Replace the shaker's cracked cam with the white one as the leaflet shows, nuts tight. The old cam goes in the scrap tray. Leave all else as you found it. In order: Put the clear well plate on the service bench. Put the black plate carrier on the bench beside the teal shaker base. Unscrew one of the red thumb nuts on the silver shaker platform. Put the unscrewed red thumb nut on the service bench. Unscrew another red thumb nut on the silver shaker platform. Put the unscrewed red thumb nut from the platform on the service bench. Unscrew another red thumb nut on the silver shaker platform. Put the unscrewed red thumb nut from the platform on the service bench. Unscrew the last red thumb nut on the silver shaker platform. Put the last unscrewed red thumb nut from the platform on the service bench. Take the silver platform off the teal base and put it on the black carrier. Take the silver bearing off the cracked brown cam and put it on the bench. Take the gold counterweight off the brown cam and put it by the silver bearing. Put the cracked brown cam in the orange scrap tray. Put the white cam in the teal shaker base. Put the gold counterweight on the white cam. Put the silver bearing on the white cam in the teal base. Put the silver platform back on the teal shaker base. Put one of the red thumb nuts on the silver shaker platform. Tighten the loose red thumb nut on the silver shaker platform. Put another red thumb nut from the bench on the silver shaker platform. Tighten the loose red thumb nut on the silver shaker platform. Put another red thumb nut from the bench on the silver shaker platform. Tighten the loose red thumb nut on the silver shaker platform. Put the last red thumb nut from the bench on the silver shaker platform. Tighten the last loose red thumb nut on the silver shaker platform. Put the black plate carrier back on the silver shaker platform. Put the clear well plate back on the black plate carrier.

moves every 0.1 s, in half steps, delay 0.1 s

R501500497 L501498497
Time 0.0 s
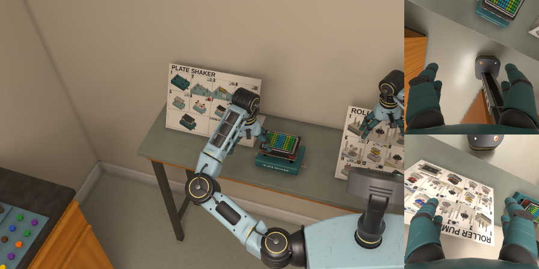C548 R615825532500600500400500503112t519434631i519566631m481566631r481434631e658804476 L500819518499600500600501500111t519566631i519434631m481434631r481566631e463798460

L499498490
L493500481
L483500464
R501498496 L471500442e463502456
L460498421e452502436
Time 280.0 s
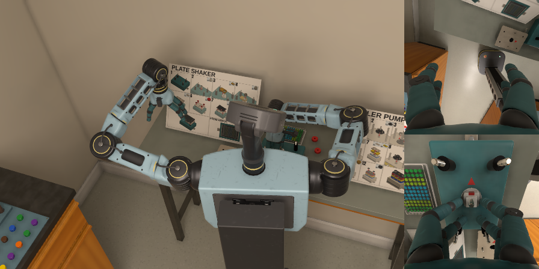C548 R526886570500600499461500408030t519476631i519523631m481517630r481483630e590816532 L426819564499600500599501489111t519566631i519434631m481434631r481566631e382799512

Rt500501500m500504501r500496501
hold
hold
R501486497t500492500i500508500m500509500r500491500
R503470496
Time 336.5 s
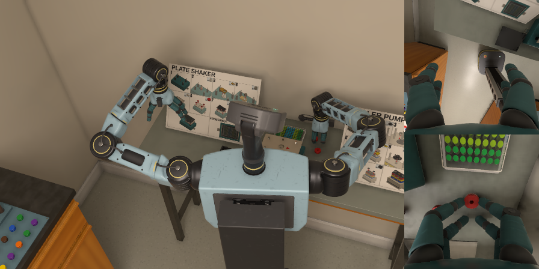C548 R575899590501600501533499594022t519481631i519519631m481514629r481488629e603821523 L426819564499600500599501489111t519566631i519434631m481434631r481566631e382799512

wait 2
R501492497
R501482497
R501470497
R499466498
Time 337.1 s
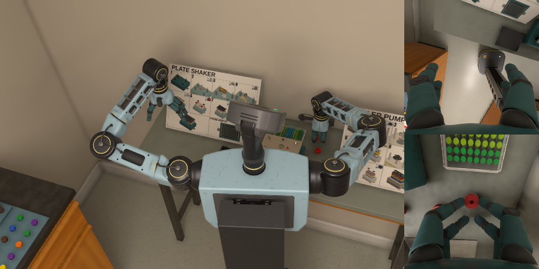C548 R575897590501600501533499594022t519481631i519519631m481512629r481488629e604820523 L426819564499600500599501489111t519566631i519434631m481434631r481566631e382799512

R499474498
hold
hold
hold
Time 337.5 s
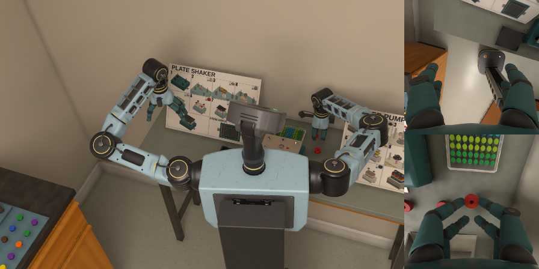C548 R575894590501600501533499594022t519481631i519519631m481512629r481488629e605818522 L426819564499600500599501489111t519566631i519434631m481434631r481566631e382799512

hold
R492490493500492500500
R482478486500480500500
R465458473499460503500
R449442462499442503500
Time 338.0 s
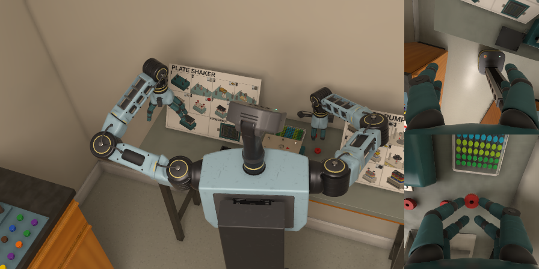C548 R573892589501600501527499596022t519481631i519519631m481512629r481488629e605818522 L426819564499600500599501489111t519566631i519434631m481434631r481566631e382799512

R435426453499426503500
R427418449498418501500
R426418447498416501500
R428426448496420502500e496464506
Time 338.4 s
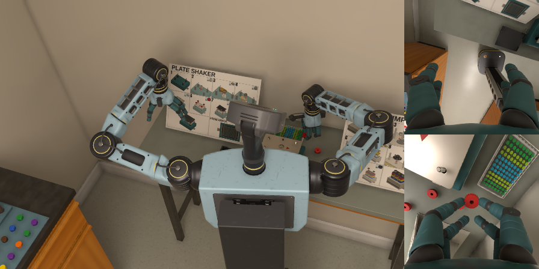C548 R561878581500600501479499598022t519482631i519519631m481512629r481488629e608811521 L426819564499600500599501489111t519566631i519434631m481434631r481566631e382799512

R441448455496434502500
R457472465496450502500
R474496479498470501500
R489508487
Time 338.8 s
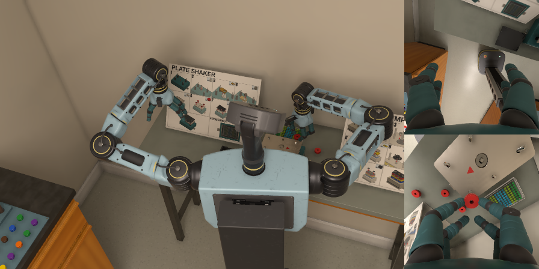C548 R552871575499600499448500586022t519482631i519519631m481512629r481488629e607808522 L426819564499600500599501489111t519566631i519434631m481434631r481566631e382799512

R497508495
hold
hold
R501500497
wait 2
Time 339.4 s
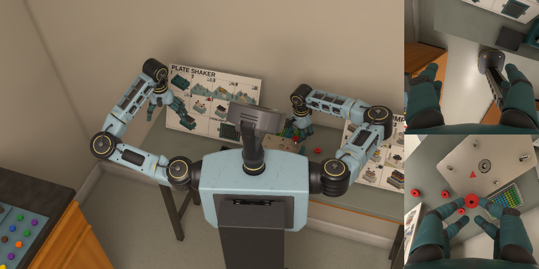C548 R551873574499600499447500585022t519482631i519519631m481512629r481488629e607809522 L426819564499600500599501489111t519566631i519434631m481434631r481566631e382799512

hold
R503502496502498499500
R503504496
R503506496504500498500
R503508496
R501508497
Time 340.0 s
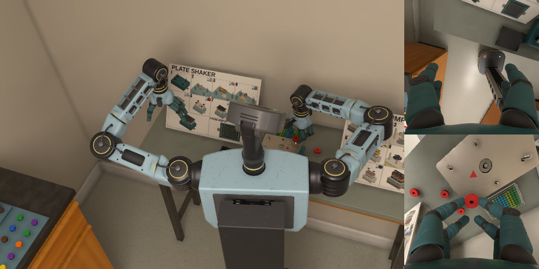C548 R552873574500600500446499584022t519482631i519519631m481512629r481488629e607809522 L426819564499600500599501489111t519566631i519434631m481434631r481566631e382799512

R501506497
R501504497
hold
hold
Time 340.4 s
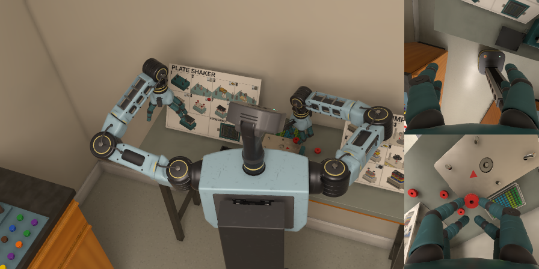C548 R552875574500600501447499585022t519482631i519519631m481512629r481488629e607809522 L426819564499600500599501489111t519566631i519434631m481434631r481566631e382799512

hold
R501504497
R499508498
R501510497
R501508497
